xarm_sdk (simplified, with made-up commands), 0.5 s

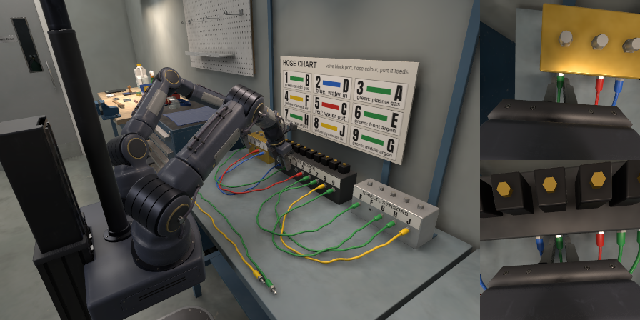R 637 84 58, 34 0 -94, 1 -100 0, 19. L 634 395 57, 34 0 -94, 0 -100 0, 12. Base. Camera -25 -769 575, 43 81 -41, 87 -49 -7
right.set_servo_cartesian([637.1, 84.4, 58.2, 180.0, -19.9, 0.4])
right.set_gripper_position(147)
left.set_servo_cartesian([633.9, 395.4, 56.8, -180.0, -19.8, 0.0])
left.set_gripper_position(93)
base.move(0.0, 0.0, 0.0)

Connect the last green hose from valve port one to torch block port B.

right.set_servo_cartesian([636.5, 84.3, 59.7, 179.9, -20.1, 0.4])
right.set_gripper_position(170)
left.set_servo_cartesian([633.1, 395.8, 59.7, -179.9, -20.0, 0.0])
left.set_gripper_position(170)
base.move(-0.1, 0.0, 0.0)
